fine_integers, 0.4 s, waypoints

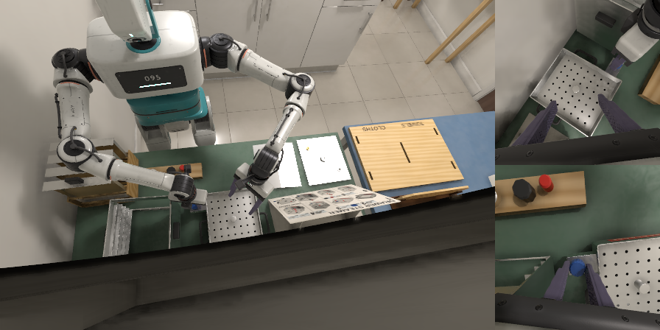R 489 34 82, 0 1 -100, 34 94 1, 35. L 545 216 193, 20 -28 -94, -81 -58 0, 90. Base. Camera 741 124 1056, -36 16 -92, 23 97 8
48911,3357,8179,-5382,-30945,-175,3487,54544,21599,19334,26185,-13488,4644,9003,0,0,0

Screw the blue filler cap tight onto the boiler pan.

48912,3362,8164,-14829,-27696,-122,2723,54549,21604,19352,26190,-13484,4646,9003,-6,0,0
